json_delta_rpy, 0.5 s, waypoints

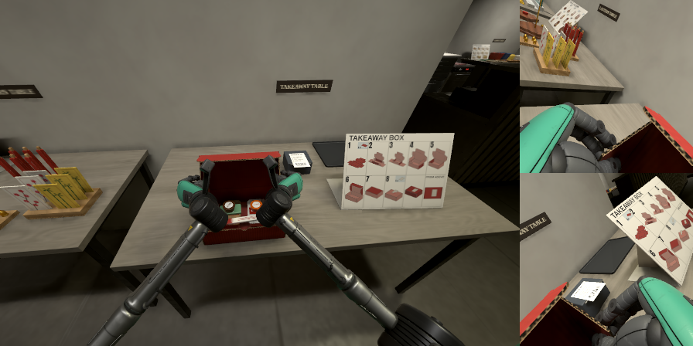R 579 -115 972, 86 23 -46, 26 -97 0, 0, tips 17 38 124, 24 51 126, 5 49 124, -10 43 56, -22 42 51. L 575 137 970, 87 -20 -46, -23 -97 0, 0, tips 18 -40 124, 25 -54 125, 5 -52 124, -10 -43 56, -22 -42 51. Base. Head -5 35. Camera 120 -7 1365, 77 -7 -63, -9 -100 1

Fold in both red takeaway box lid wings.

{"right": {"position": {"x": -1.6, "y": 6.1, "z": -0.2}, "rotation": {"roll": 0.2, "pitch": -0.1, "yaw": 1.2}, "thumb": {"thumb_x": 0.9, "thumb_y": 33.3, "thumb_z": -17.1}, "index": {"index_x": -7.1, "index_y": -23.5, "index_z": -11.8}, "middle": {"middle_x": 0.3, "middle_y": -10.3, "middle_z": -6.1}, "ring": {"ring_x": -0.5, "ring_y": -0.4, "ring_z": -0.6}, "little": {"little_x": 0.6, "little_y": -0.8, "little_z": 0.2}}, "left": {"position": {"x": -0.4, "y": -7.0, "z": 2.0}, "rotation": {"roll": -0.2, "pitch": -0.4, "yaw": -1.3}, "thumb": {"thumb_x": -1.7, "thumb_y": -33.9, "thumb_z": -18.0}, "index": {"index_x": -6.0, "index_y": 17.4, "index_z": -8.7}, "middle": {"middle_x": 0.4, "middle_y": 13.9, "middle_z": -8.0}, "ring": {"ring_x": -0.1, "ring_y": -0.2, "ring_z": -0.3}, "little": {"little_x": 0.4, "little_y": 0.0, "little_z": 0.0}}, "base": {"forward": 0.1, "left": 0.0, "turn_left": 0.0}}
